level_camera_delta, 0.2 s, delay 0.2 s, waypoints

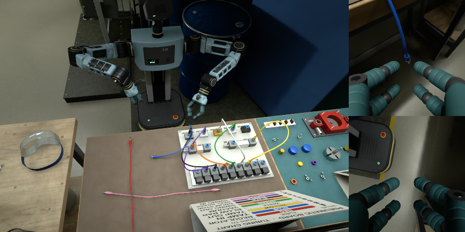R -184 905 748, 26 96 12, 35 3 -94, 18, tips 19 -17 131, 19 17 131, -19 17 132, -19 -17 131. L 134 981 693, -38 67 -64, -86 0 51, 18, tips 18 17 131, 19 -17 131, -19 -17 131, -19 17 131. Base. Camera 1786, 2 82 57, 100 -3 0

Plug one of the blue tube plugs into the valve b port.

R500499500500500500499i500500500m500500500r500501499 L494500501505488501501t500500500i500500500m500499500r500500500 B499500500
